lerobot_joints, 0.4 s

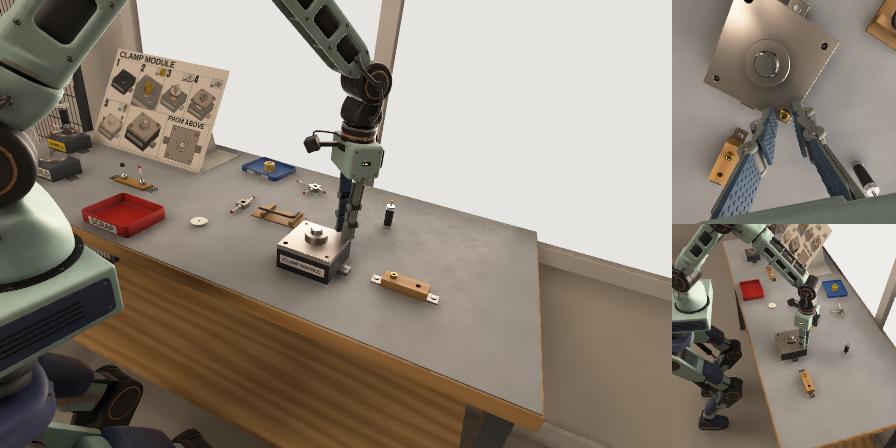R joints 26 33 -2 97 1 50 8, 490 -231 78, 0 0 -100, 59 81 0, 21. Torso joints 303. Base. Camera -116 -554 468, 76 43 -49, 54 -83 11
{"j1.pos": 25.7, "j2.pos": 33.5, "j3.pos": -1.6, "j4.pos": 97.0, "j5.pos": 1.4, "j6.pos": 49.6, "j7.pos": 8.2, "grip.pos": 15, "t1.pos": 303.1, "forward.pos": 0.0, "left.pos": 0.0, "turn_left.pos": 0.0}

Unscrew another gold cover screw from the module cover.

{"j1.pos": 15.6, "j2.pos": 34.1, "j3.pos": -15.0, "j4.pos": 97.4, "j5.pos": 11.2, "j6.pos": 49.7, "j7.pos": 56.1, "grip.pos": 15, "t1.pos": 303.1, "forward.pos": -0.1, "left.pos": 0.2, "turn_left.pos": 0.0}
